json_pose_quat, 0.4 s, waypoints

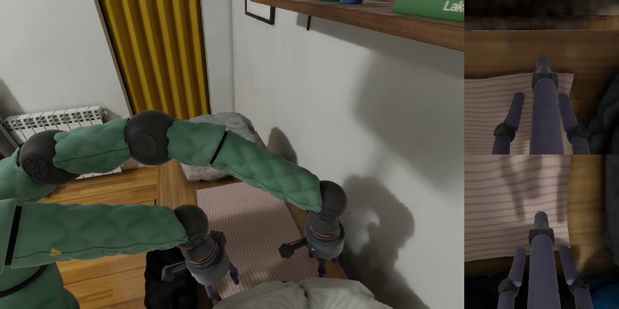R 447 383 49, 15 14 -98, 95 -31 10, 51. L 636 560 48, 13 12 -98, 95 -31 8, 51. Camera 632 164 645, -44 67 -59, 85 53 -3
{"right": {"position": [0.447, 0.383, 0.049], "rotation": [0.013, -0.802, -0.588, -0.104], "gripper": 0.051}, "left": {"position": [0.636, 0.560, 0.048], "rotation": [0.011, -0.804, -0.589, -0.086], "gripper": 0.051}}

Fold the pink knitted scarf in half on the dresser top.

{"right": {"position": [0.453, 0.377, 0.019], "rotation": [0.012, -0.799, -0.592, -0.102]}, "left": {"position": [0.640, 0.557, 0.018], "rotation": [0.011, -0.801, -0.593, -0.087]}}
